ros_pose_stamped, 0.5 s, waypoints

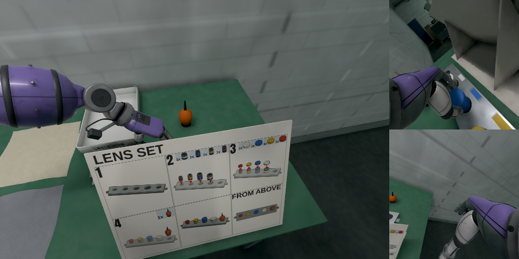R 411 -258 494, 0 0 -100, 100 0 0, 96, tips 15 -12 123, 21 106 124, 4 106 125, -13 107 122. L 422 204 74, 0 0 -100, -26 97 0, 40, tips 15 -18 124, 24 -73 125, 6 -72 124, -10 -44 56. Base. Head 12 50. Camera 139 16 541, 63 13 -77, 21 -98 0
right_pose: {position: {x: 0.4107, y: -0.2578, z: 0.4940}, orientation: {x: 0.707, y: 0.707, z: -0.001, w: 0.002}}
right_gripper: {position: 0.0960}
right_thumb: {thumb_x: 0.0150, thumb_y: -0.0120, thumb_z: 0.1231}
right_index: {index_x: 0.0211, index_y: 0.1057, index_z: 0.1242}
right_middle: {middle_x: 0.0040, middle_y: 0.1062, middle_z: 0.1253}
right_ring: {ring_x: -0.0125, ring_y: 0.1067, ring_z: 0.1216}
left_pose: {position: {x: 0.4224, y: 0.2040, z: 0.0740}, orientation: {x: -0.132, y: 0.991, z: -0.002, w: 0.002}}
left_gripper: {position: 0.0396}
left_thumb: {thumb_x: 0.0147, thumb_y: -0.0180, thumb_z: 0.1242}
left_index: {index_x: 0.0239, index_y: -0.0728, index_z: 0.1247}
left_middle: {middle_x: 0.0060, middle_y: -0.0725, middle_z: 0.1243}
left_ring: {ring_x: -0.0100, ring_y: -0.0435, ring_z: 0.0559}
base: {forward: 0.0000, left: 0.0000, turn_left: 0.000}
head: {pan: 0.209, tilt: 0.874}

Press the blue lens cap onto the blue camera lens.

right_pose: {position: {x: 0.4113, y: -0.2578, z: 0.4939}, orientation: {x: 0.707, y: 0.707, z: -0.001, w: 0.001}}
right_thumb: {thumb_x: 0.0149, thumb_y: -0.0119, thumb_z: 0.1231}
right_ring: {ring_x: -0.0125, ring_y: 0.1066, ring_z: 0.1217}
left_pose: {position: {x: 0.4222, y: 0.2042, z: 0.0710}, orientation: {x: -0.131, y: 0.991, z: -0.001, w: 0.001}}
left_gripper: {position: 0.0460}
left_thumb: {thumb_x: 0.0147, thumb_y: -0.0143, thumb_z: 0.1243}
left_index: {index_x: 0.0240, index_y: -0.0755, index_z: 0.1248}
left_middle: {middle_x: 0.0060, middle_y: -0.0750, middle_z: 0.1244}
left_ring: {ring_x: -0.0099, ring_y: -0.0436, ring_z: 0.0560}
base: {forward: -0.0001, left: 0.0002, turn_left: 0.000}
